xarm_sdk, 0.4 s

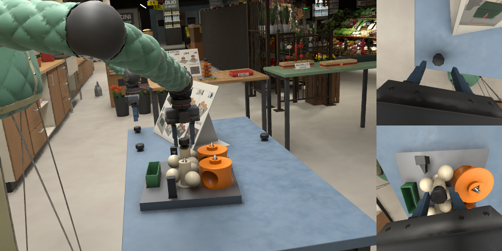R 676 55 955, 0 0 -100, 95 32 0, 46. L 349 628 903, 0 -1 -100, 20 -98 0, 62. Base. Camera 870 -1137 1354, -14 95 -27, 99 12 -8
right.set_servo_cartesian([676.2, 55.1, 955.0, -179.8, -0.1, 108.6])
right.set_gripper_position(357)
left.set_servo_cartesian([349.1, 627.7, 902.5, 179.7, 0.3, 11.7])
left.set_gripper_position(481)
base.move(0.0, 0.0, 0.0)

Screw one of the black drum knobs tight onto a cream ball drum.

right.set_servo_cartesian([675.7, 55.1, 956.0, -180.0, 0.0, 151.7])
left.set_servo_cartesian([348.4, 627.7, 902.7, 179.7, 0.2, 11.7])
